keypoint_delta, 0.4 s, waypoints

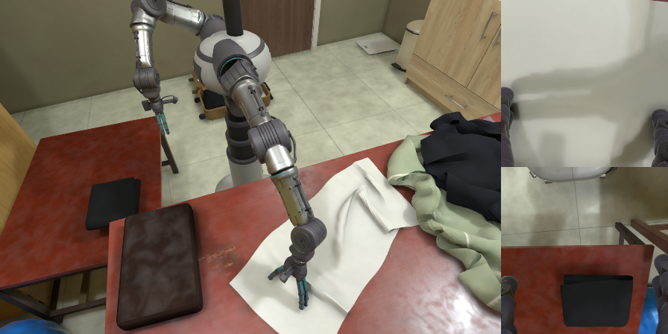R -346 611 782, 0 100 0, 29 0 -96, 83, tips 0 -50 96, 8 49 97, -8 49 97. L 32 721 252, -29 88 -36, -73 4 68, 83, tips 0 50 96, 8 -50 97, -8 -51 96. Camera 1472, -6 74 67, 100 8 0

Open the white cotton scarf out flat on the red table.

R500500500 L411489502582525590549532573t500500500i500500500m500503501
